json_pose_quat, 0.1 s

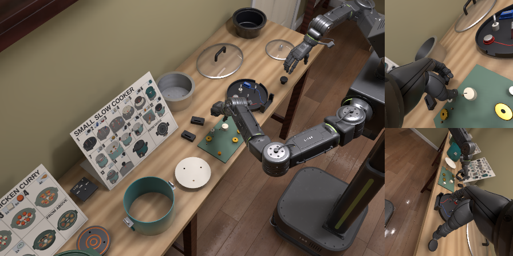R 384 -60 201, 0 0 -100, 34 94 0, 81, tips 13 -10 103, 18 89 104, 3 90 105, -11 90 102, -24 88 86. L 551 289 82, 0 -1 -100, -95 30 0, 28, tips 12 -19 104, 20 -59 105, 5 -60 105, -8 -34 55, -18 -33 50. Base. Camera 28 1213 1399, 36 -48 -80, -81 -59 0
{"right": {"position": [0.384, -0.060, 0.201], "rotation": [0.001, 0.173, 0.985, -0.001], "gripper": 0.081, "thumb": [0.013, -0.010, 0.103], "index": [0.018, 0.089, 0.104], "middle": [0.003, 0.090, 0.105], "ring": [-0.011, 0.090, 0.102], "little": [-0.024, 0.088, 0.086]}, "left": {"position": [0.551, 0.289, 0.082], "rotation": [0.004, 0.593, -0.805, 0.004], "gripper": 0.028, "thumb": [0.012, -0.019, 0.104], "index": [0.020, -0.059, 0.105], "middle": [0.005, -0.060, 0.105], "ring": [-0.008, -0.034, 0.055], "little": [-0.018, -0.033, 0.050]}, "base": [0.000, 0.000, 0.000]}

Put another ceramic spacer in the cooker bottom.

{"right": {"rotation": [0.000, 0.173, 0.985, 0.000], "middle": [0.003, 0.089, 0.105]}, "left": {"position": [0.543, 0.334, 0.075], "rotation": [0.004, 0.677, -0.736, 0.000], "little": [-0.018, -0.033, 0.049]}}
